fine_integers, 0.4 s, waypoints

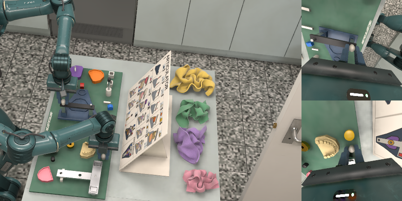R 580 -187 27, 0 0 -100, 100 1 0, 18. L 396 -2 108, 0 0 -100, -100 0 0, 18. Base. Camera 672 -1226 1543, 4 66 -75, 99 6 10
57988,-18679,2683,22149,22270,36,1801,39576,-165,10772,-22255,22162,33,1794,0,0,0

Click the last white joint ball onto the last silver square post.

57997,-18712,2691,22152,22269,38,0,39540,-302,10773,-22255,22162,33,3194,-13,-26,2
